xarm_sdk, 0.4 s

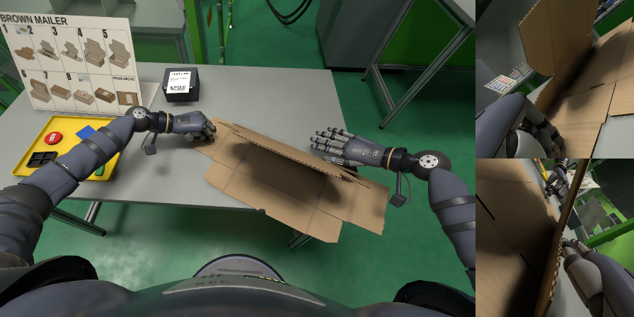R 488 -286 809, 44 18 -88, 28 91 32, 26, tips 49 105 74, 27 143 97, 4 150 106, -17 145 97, -40 123 85. L 530 120 813, 12 -46 -88, -21 85 -48, 0, tips 21 -44 80, 17 -50 125, 6 -44 74, -10 -40 66, -22 -39 60. Camera 115 4 1375, 53 3 -85, 6 -100 0
right.set_servo_cartesian([487.7, -285.9, 808.6, 159.9, 20.3, 155.7])
right.set_gripper_position(233)
right.move_thumb(49.0, 105.4, 74.2)
right.move_index(26.6, 143.4, 96.7)
right.move_middle(4.3, 150.0, 106.4)
right.move_ring(-17.3, 145.3, 97.2)
right.move_little(-39.8, 122.6, 85.3)
left.set_servo_cartesian([529.7, 119.6, 812.5, -151.4, 0.5, -166.2])
left.set_gripper_position(0)
left.move_thumb(21.1, -44.0, 80.2)
left.move_index(16.8, -50.3, 125.0)
left.move_middle(6.0, -43.6, 74.0)
left.move_ring(-9.9, -39.9, 66.3)
left.move_little(-22.1, -39.0, 60.0)

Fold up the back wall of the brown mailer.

right.set_servo_cartesian([489.9, -285.4, 807.1, 160.1, 20.4, 155.8])
right.set_gripper_position(235)
right.move_thumb(50.7, 104.8, 74.5)
right.move_index(26.6, 143.7, 96.0)
right.move_middle(4.3, 153.1, 102.2)
right.move_ring(-17.6, 145.5, 97.0)
right.move_little(-39.9, 122.7, 85.2)
left.set_servo_cartesian([529.4, 120.2, 796.8, -152.7, 0.2, -166.2])
left.move_thumb(21.6, -44.3, 80.3)
left.move_index(17.8, -41.2, 121.9)
left.move_ring(-9.9, -39.9, 66.2)
left.move_little(-22.5, -38.7, 60.7)
